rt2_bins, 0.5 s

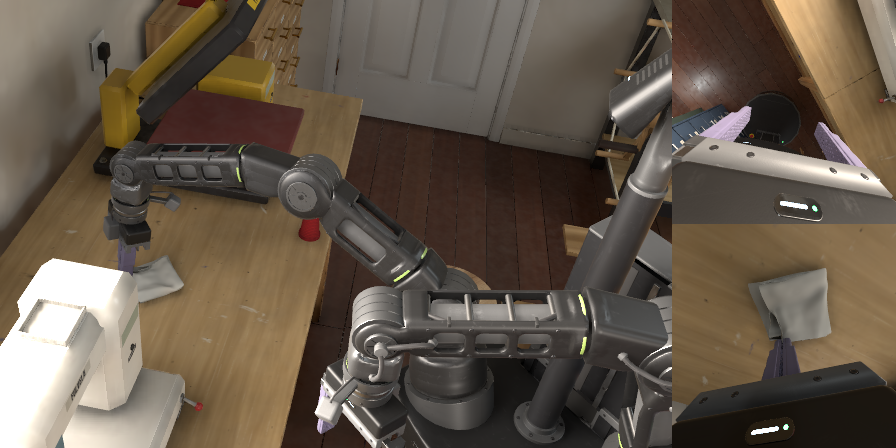R 418 -719 28, 10 -4 -99, 10 99 -3, 2. L 389 -42 223, 0 0 -100, 0 -100 0, 110. Camera 857 376 1126, -52 -58 -63, -80 59 11

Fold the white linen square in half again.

0 126 127 152 122 123 128 255 128 128 128 128 128 128 0
